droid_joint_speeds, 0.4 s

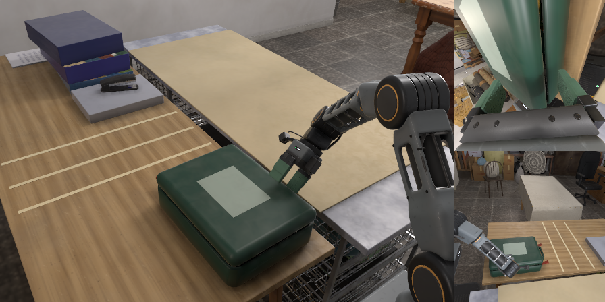R joints 22 44 91 42 73 -48, 522 -61 120, -3 71 -71, 3 -71 -71, 94. Torso joints 430. Camera -43 542 805, 65 -47 -59, -57 -82 3

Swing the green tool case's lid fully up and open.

[-0.03, -0.01, 0.02, 0.02, -0.02, 0.01, 0.00, 0.000]
